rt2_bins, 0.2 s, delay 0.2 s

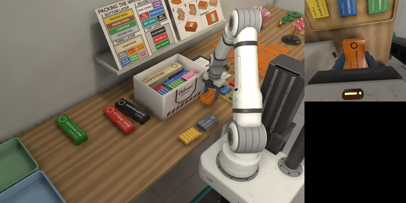R -258 -367 61, 0 0 -100, 3 100 0, 60. Base. Camera 741 243 986, -51 -56 -65, -73 68 0

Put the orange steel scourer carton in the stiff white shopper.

0 128 128 128 128 128 128 142 128 128 128
